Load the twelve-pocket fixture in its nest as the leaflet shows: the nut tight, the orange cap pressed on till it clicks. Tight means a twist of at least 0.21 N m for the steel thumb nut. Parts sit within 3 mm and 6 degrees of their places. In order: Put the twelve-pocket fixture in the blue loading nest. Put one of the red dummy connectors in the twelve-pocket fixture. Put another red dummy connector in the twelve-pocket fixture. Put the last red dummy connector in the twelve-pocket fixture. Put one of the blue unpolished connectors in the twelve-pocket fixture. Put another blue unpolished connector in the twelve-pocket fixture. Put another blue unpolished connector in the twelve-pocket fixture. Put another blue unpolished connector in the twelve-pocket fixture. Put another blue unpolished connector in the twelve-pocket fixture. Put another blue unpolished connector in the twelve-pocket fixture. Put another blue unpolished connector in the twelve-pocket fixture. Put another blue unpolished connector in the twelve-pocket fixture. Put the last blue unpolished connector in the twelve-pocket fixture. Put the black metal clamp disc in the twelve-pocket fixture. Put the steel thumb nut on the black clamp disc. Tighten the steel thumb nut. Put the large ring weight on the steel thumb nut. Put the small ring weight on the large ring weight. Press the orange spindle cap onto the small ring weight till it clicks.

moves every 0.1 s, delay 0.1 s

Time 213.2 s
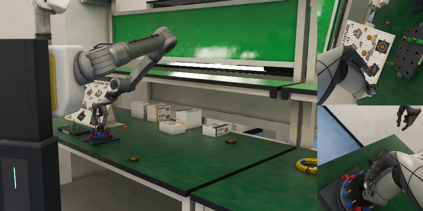C510 R423601710500600496411502545022t515531634i526568636m507571635r489546560e508495678 L349581761487587548409509460010t515468634i517430635m507453580r489456571e254509699

R499500499500500500500t500509498e497498503
R497501497500506500500t500509498i498493498e465468518
R498500497500512500500t500509498e434445528
R500499500500517499500t500511497i499496498e443458521
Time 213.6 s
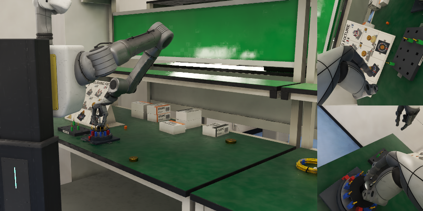C510 R423601710499600496413501550022t515531634i526567636m506571635r489546560e502490682 L350580761487586549409509460010t515468634i517430635m507453580r489456571e254509698

R500499500500517500500t500510497e481488507
R501499500501517500500t500511497e507507499
R502500499501519500500t500512497i499497499m500498499e510511499
R501500499501524499500t500508498i500498500m500499500e503509502
